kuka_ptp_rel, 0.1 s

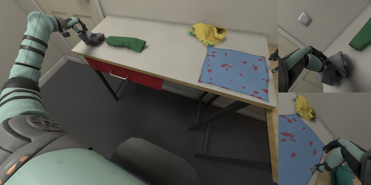R joints 64 60 -28 96 81 -96 66, 639 -285 915, 2 0 -100, 100 0 2, 50, tips 12 8 105, 18 70 106, 3 71 105. L joints 24 72 18 76 96 -61 0, 585 598 933, 38 0 -93, -93 1 -38, 0, tips 14 -37 102, 19 -49 105, 3 -46 104. Torso joints 155. Base. Head 25 48. Camera 187 34 1248, 40 28 -87, 41 -91 -10

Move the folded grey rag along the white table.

R: GRIP(50.2)
L: PTP_REL {A1 -2.81, A2 -1.43, A3 2.11, A4 1.95, A5 -0.69, A6 1.81, A7 -1.01}
